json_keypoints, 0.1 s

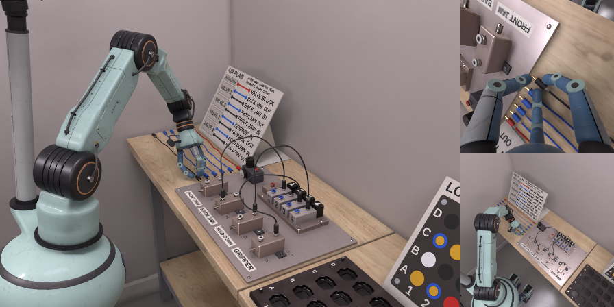R 424 157 20, -9 -51 -86, 14 84 -52, 21, tips 0 -19 146, 16 9 146, -16 9 146. Camera -279 -1015 755, 53 73 -44, 81 -59 -2
{"arm": {"points": [434.0, 218.0, 122.2, 420.9, 139.3, 30.3, 426.6, 174.2, 8.8], "thumb": [0.0, -19.1, 146.5], "index": [16.1, 9.2, 146.5], "middle": [-16.0, 9.1, 146.5]}}

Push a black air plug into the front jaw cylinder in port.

{"arm": {"points": [431.2, 224.4, 115.3, 417.3, 141.2, 27.5, 422.7, 175.0, 4.3], "thumb": [0.0, -18.7, 146.2], "index": [16.9, 9.1, 146.3], "middle": [-16.1, 9.3, 146.3]}}
